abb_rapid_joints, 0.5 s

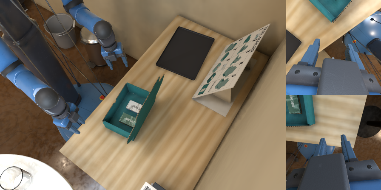R joints 15 -13 127 4 -100 -22, 385 -281 999, 25 1 -97, 14 -99 3, 37. L joints -28 -8 120 -5 -101 -34, 380 76 982, 19 -1 -98, -85 -49 -16, 65. Torso joints 819. Base. Camera 814 -454 1912, -24 41 -88, 90 44 -4
T_ROB_R: MoveAbsJ [14.9,-13.0,126.8,4.0,-100.1,-21.7], vmax, fine, tool0;
T_ROB_R: g_MoveTo 37.0;
T_ROB_L: MoveAbsJ [-27.9,-8.5,119.9,-4.7,-101.3,-33.8], vmax, fine, tool0;
T_ROB_L: g_MoveTo 64.6;
Set_torso [819.1];
Set_base [0.0,0.0,0.0];

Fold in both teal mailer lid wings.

T_ROB_R: MoveAbsJ [13.3,-7.7,123.4,3.6,-104.0,-36.3], vmax, fine, tool0;
T_ROB_R: g_MoveTo 34.0;
T_ROB_L: MoveAbsJ [-20.7,-2.1,115.7,-3.1,-104.7,-48.9], vmax, fine, tool0;
T_ROB_L: g_MoveTo 31.2;
Set_base [0.2,0.0,0.0];
